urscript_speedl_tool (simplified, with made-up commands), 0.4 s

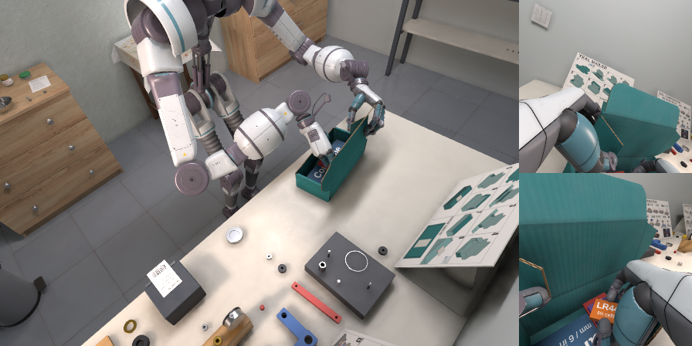R 184 869 746, 46 89 -3, 2 -5 -100, 20, tips 25 30 133, 27 85 135, 9 56 79. L 273 762 802, -45 49 -75, -79 17 59, 36, tips 21 -27 153, 30 -85 154, 6 -82 154. Base. Camera 907, -8 77 63, 99 10 0

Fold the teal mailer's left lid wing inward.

right: speedl(in_tool([0.000, 0.000, 0.000, 0.00, 0.00, 0.00]), a=5)
right: rq_move(246)
right: set_thumb([0.000, 0.000, 0.000])
right: set_index([0.000, 0.000, 0.000])
right: set_middle([0.000, 0.000, 0.000])
left: speedl(in_tool([0.008, -0.019, 0.019, 0.00, 0.00, 0.00]), a=5)
left: rq_move(193)
left: set_thumb([0.000, -0.014, -0.002])
left: set_index([0.000, 0.012, 0.000])
left: set_middle([0.000, -0.002, -0.002])
set_base([0.000, 0.000, 0.000])
